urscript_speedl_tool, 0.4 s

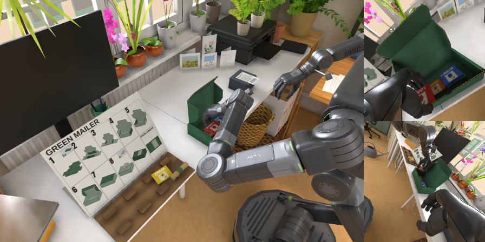R 467 732 922, -17 99 -3, -97 -17 -16, 31, tips 15 24 124, 21 70 126, 4 70 125, -13 71 122, -28 72 109. L 137 773 784, 0 100 -1, 75 0 -66, 46, tips 14 -14 124, 21 -75 125, 4 -76 125, -12 -76 122, -28 -72 109. Base. Camera 1609, -1 69 72, 100 2 0

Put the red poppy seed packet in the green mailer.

speedl(in_tool([-0.001, 0.000, 0.000, 0.00, 0.00, 0.00]), a=5) # right
rq_move(172) # right
set_thumb([0.000, 0.000, 0.000]) # right
set_index([0.000, 0.000, 0.000]) # right
set_middle([0.000, 0.000, 0.000]) # right
set_ring([0.000, 0.000, 0.000]) # right
set_little([0.000, 0.000, 0.000]) # right
speedl(in_tool([0.040, -0.082, 0.123, 0.00, 0.00, 0.00]), a=5) # left
rq_move(171) # left
set_thumb([0.004, 0.000, 0.000]) # left
set_index([0.000, 0.000, 0.000]) # left
set_middle([0.000, 0.000, 0.000]) # left
set_ring([0.000, 0.000, 0.000]) # left
set_little([0.000, 0.000, 0.000]) # left
set_base([0.000, 0.000, 0.000])
